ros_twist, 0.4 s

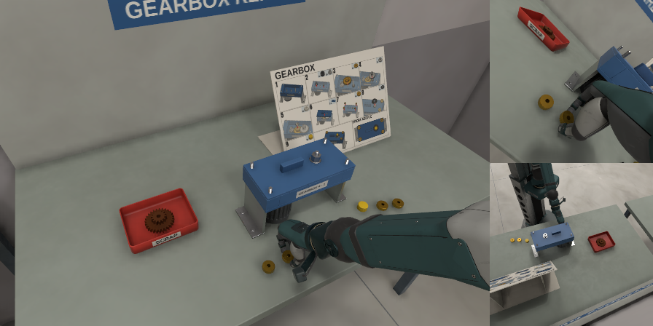R 451 -242 23, 0 0 -100, 83 -56 0, 13, tips 15 26 124, 15 66 126, 7 44 67. Base. Camera 369 170 699, 32 -65 -69, -88 -47 3

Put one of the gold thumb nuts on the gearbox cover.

twist: {linear: {x: 0.016, y: -0.012, z: 0.195}, angular: {x: 0.00, y: 0.00, z: 0.00}}
gripper: {position: 0.000}
thumb: {thumb_x: 0.000, thumb_y: 0.000, thumb_z: 0.000}
index: {index_x: 0.000, index_y: 0.000, index_z: 0.000}
middle: {middle_x: 0.000, middle_y: 0.003, middle_z: -0.005}
cmd_vel: {linear: {x: 0.000, y: 0.000}, angular: {z: 0.000}}
